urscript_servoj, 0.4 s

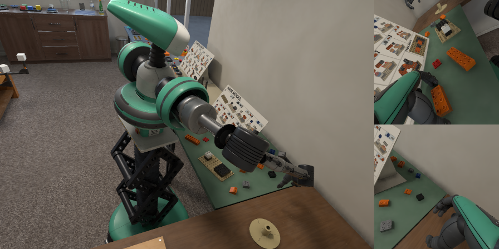R joints 31 105 -62 92 149 -34 -47, 374 -523 162, -4 26 -96, 99 12 -1, 50, tips 15 14 124, 24 79 126, 6 79 125, -10 40 66, -21 39 59. L joints 46 56 -78 106 81 -40 -38, 369 117 22, 0 1 -100, -22 98 1, 84, tips 15 3 124, 23 -96 125, 7 -97 125, -10 -40 66, -21 -39 59. Torso joints 342. Base. Camera -372 -743 884, 49 63 -60, 83 -54 11
servoj([0.5455, 1.8266, -1.0821, 1.6077, 2.5971, -0.5976, -0.8227]) # right
rq_move(122) # right
set_thumb([0.015, 0.014, 0.124]) # right
set_index([0.024, 0.079, 0.126]) # right
set_middle([0.006, 0.079, 0.125]) # right
set_ring([-0.010, 0.040, 0.066]) # right
set_little([-0.021, 0.039, 0.059]) # right
servoj([0.8020, 0.9851, -1.3573, 1.8559, 1.4073, -0.7006, -0.6711]) # left
rq_move(32) # left
set_thumb([0.015, 0.003, 0.124]) # left
set_index([0.023, -0.096, 0.125]) # left
set_middle([0.007, -0.097, 0.125]) # left
set_ring([-0.010, -0.040, 0.066]) # left
set_little([-0.021, -0.039, 0.059]) # left
set_torso([0.342])
set_base([0.000, 0.000, 0.0000])

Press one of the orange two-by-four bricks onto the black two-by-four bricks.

set_index([0.024, 0.079, 0.125]) # right
set_little([-0.022, 0.039, 0.058]) # right
servoj([0.7940, 0.9837, -1.3572, 1.8485, 1.4105, -0.6861, -0.6849]) # left
rq_move(37) # left
set_thumb([0.015, 0.000, 0.124]) # left
set_index([0.023, -0.094, 0.125]) # left
set_middle([0.007, -0.094, 0.125]) # left
